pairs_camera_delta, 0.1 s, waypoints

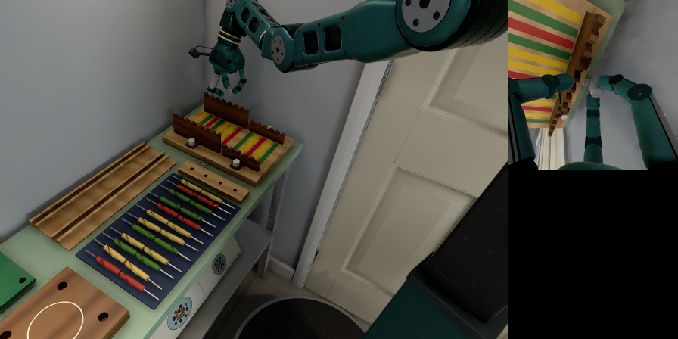R -76 -245 1035, -1 53 85, 60 -67 43, 29, tips 0 -35 141, 14 8 155, -14 8 155. Base. Camera 653, 10 -73 -67

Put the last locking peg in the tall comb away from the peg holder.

position x=-3 y=+28 z=+25 grip=-14 thumb thumb_x=+0 thumb_y=+0 thumb_z=+0 index index_x=-10 index_y=-7 index_z=-4 middle middle_x=+11 middle_y=-7 middle_z=-5 | base forward=+0 left=+0 turn_left=+0.0
